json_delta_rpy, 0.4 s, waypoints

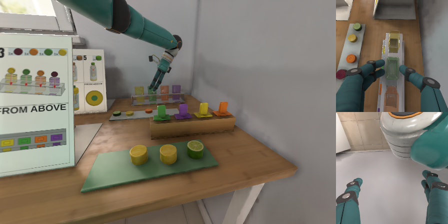R 132 -309 431, 20 -9 -97, 44 90 1, 126, tips 0 -75 146, 12 74 147, -12 74 147. L 468 597 89, -46 21 -86, 46 89 -2, 30, tips 0 24 145, 12 -23 146, -12 -23 146. Base. Head 52 24. Camera 157 73 210, 57 72 -41, 78 -62 0

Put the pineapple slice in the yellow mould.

{"right": {"position": {"x": -0.5, "y": -0.3, "z": 0.0}, "index": {"index_x": 0.0, "index_y": -0.1, "index_z": 0.0}, "middle": {"middle_x": 0.0, "middle_y": -0.1, "middle_z": 0.0}}, "left": {"position": {"x": -63.9, "y": -27.7, "z": 35.7}, "rotation": {"roll": -0.6, "pitch": 9.5, "yaw": 0.7}, "grip": 0.31, "thumb": {"thumb_x": 0.0, "thumb_y": 4.2, "thumb_z": 0.0}, "index": {"index_x": 0.0, "index_y": -4.9, "index_z": 0.0}, "middle": {"middle_x": 0.0, "middle_y": -4.8, "middle_z": 0.0}}}
